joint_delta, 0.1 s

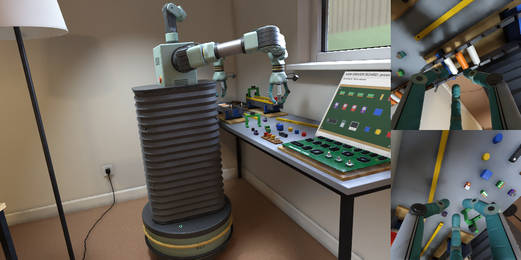R joints 101 45 -109 102 -113 92 29, 500 -245 860, 1 0 -100, -100 1 -1, 30, tips 0 -23 147, 20 12 147, -20 12 147. L joints 99 47 -102 136 -120 100 -32, 348 192 875, -1 2 -100, 0 -100 -2, 33, tips 0 25 147, 21 -12 146, -21 -12 146. Torso joints 288. Base. Camera -276 -1470 1093, 24 94 -24, 96 -27 -10

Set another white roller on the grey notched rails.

R498499500499499499501501i500500500m500500500 L560617452511501530375502t500501500i501500500m500500500 T501 B500500500
